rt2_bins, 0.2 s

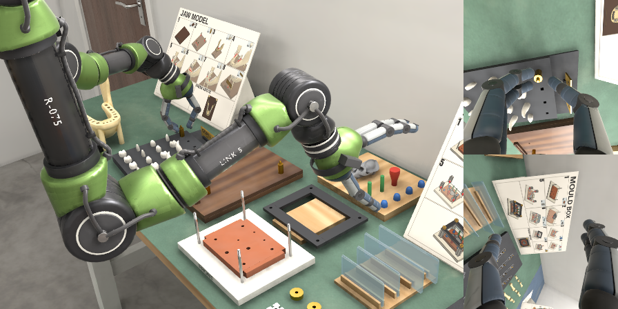R 586 -334 261, 86 -18 -48, 49 -1 87, 126, tips 0 -75 146, 12 74 147, -12 74 147. L 598 439 56, 0 0 -100, 93 -36 0, 22, tips 0 20 146, 12 -18 146, -12 -19 146. Base. Camera -93 -938 809, 45 74 -49, 82 -57 -10

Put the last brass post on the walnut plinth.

0 128 128 128 128 128 128 0 128 128 128 128 128 128 128 128 128 127 129 123 128 128 128 211 128 128 128 128 128 128 128 128 128 128 128 128
